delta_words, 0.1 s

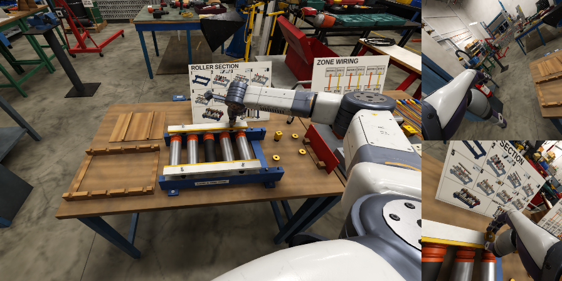R 95 515 608, 0 100 0, 24 0 97, 22, tips 16 28 124, 24 64 125, 7 65 125, -10 43 56, -22 42 51. L -530 165 88, -19 91 38, 41 42 -81, 96, tips 15 12 123, 21 -106 124, 4 -106 125, -13 -107 122, -28 -104 102. Base. Camera 649, 0 72 69, 100 0 0

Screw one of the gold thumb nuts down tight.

R right 1 near 1 cw 27 close 15t503527490i498486495m499486494r500499500l501499500 L right 1 tipaway 0 B500500500
